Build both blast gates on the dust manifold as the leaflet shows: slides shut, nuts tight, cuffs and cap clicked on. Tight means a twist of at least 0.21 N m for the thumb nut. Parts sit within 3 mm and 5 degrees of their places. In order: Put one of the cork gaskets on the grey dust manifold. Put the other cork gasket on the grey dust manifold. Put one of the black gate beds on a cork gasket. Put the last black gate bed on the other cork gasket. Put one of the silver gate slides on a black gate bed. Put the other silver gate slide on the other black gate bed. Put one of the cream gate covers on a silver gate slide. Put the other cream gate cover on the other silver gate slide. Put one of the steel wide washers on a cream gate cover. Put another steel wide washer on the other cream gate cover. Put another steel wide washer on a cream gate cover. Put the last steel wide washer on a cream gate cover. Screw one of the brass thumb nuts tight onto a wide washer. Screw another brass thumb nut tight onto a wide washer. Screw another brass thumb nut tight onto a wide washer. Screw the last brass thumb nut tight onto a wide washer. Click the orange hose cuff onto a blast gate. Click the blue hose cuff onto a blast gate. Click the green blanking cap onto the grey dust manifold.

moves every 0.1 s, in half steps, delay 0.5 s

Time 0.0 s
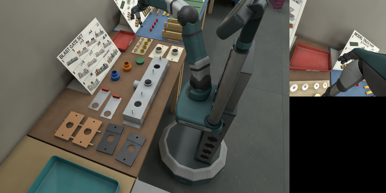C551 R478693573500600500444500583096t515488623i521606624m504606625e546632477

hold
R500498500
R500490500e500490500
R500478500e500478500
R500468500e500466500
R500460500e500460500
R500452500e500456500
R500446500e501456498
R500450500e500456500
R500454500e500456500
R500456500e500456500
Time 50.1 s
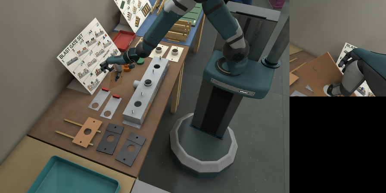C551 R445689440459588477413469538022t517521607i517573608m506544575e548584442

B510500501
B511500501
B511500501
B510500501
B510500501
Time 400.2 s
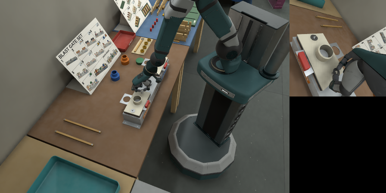C551 R486719437512599501401512498007t518530607i518561608m506544566e542582441

R496504502504492495500
R496506502504492495500
R497504500503494497500
R497502500
hold
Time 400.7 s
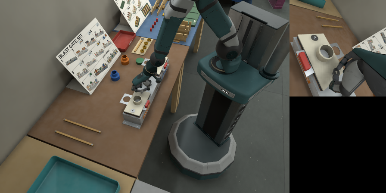C551 R486719437512599502401512497008t518530606i518561608m506544568e542582441

hold
R502500501500498503500
R502500501501498506500
hold
hold
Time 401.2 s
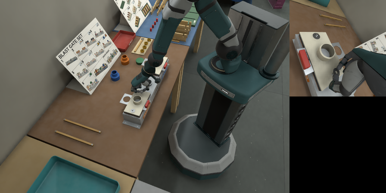C551 R486720437515599505401515493008t518530606i518561608m506544568e540583441

hold
R499504502
hold
R502504501
R503502500
R503502500
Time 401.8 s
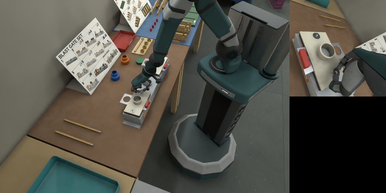C551 R486720437512599505401513492008t518530606i518561608m506544568e540583441

R503502500
R502506501
R500506500
R500506500499502507500
R500504500498502514500
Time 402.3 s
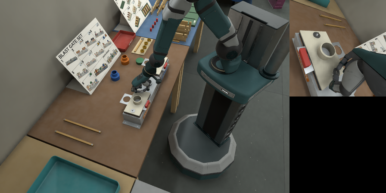C551 R486721437512599505401513492008t518530606i518561608m506544568e540583441

R502504501499502517500
R500504500498502514500
hold
R501502498500500503500
hold
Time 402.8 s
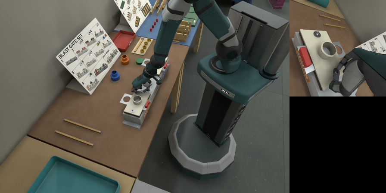C551 R486722437508600505401508493008t518530606i518561608m506544568e538584441

hold
hold
Ri500499500
R500498500t500499500i500501500
Rt500496501i500503500
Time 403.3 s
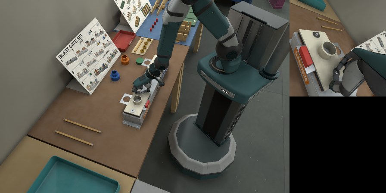C551 R486723437501600504400501493008t518530606i518561608m506544568e537585441

Rt499494501i499506500
Rt499493500i499509500m500500503
Rt499497500i499506500m500500505
Rm500500505
hold
Rm500500502
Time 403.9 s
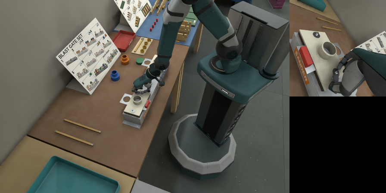C551 R486723437501600504400501493013t517526607i518564608m506544568e537585441

hold
R500498500
R500494500
R500482500
R500468500t500499499i499501499
R500460500
R502460501i500501500
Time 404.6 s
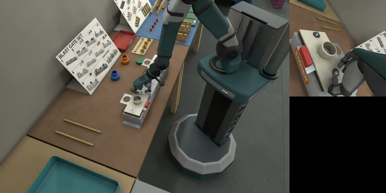C551 R486723437501600504400501493019t516523607i517570608m506544574e537585441

R500474500
hold
hold
hold
B499500499
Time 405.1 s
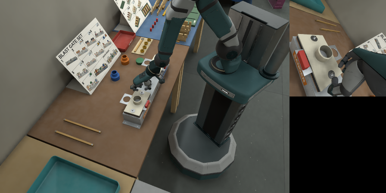C551 R486716437501600504400501493020t517522606i517571607m506544574e545579441

B491500492
B477500480
R503498505 B461501466
B450502455
B445503450
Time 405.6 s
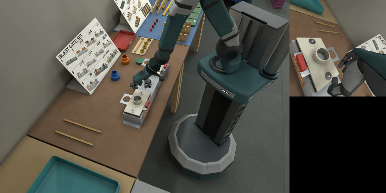C551 R486714437501600504400501493020t517522606i517571608m506544574e546579441

B445503451
B451502458
B463501470
B479501483
R495502496
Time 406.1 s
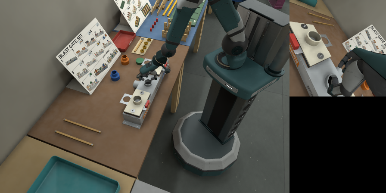C551 R500714460501600504400501504020t517522606i517571608m506544574e563579460

hold
hold
hold
hold
hold
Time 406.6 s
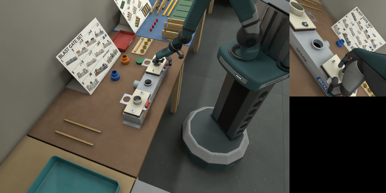C551 R518714482502600504401501516020t517522606i517571608m506544574e577579472

R495488512500504500500
R490476531500508500500
R483476561500516500500
R473484589499522502500
R465494614499526502500
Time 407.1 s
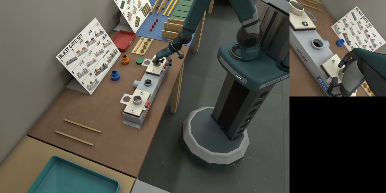C551 R517714482502600504401501516020t517522606i517571608m506544574e577579472

R463498625502526501500
R464500631502526501500
R462500633500524503500
R464500631500524503500
R465500632500522503500
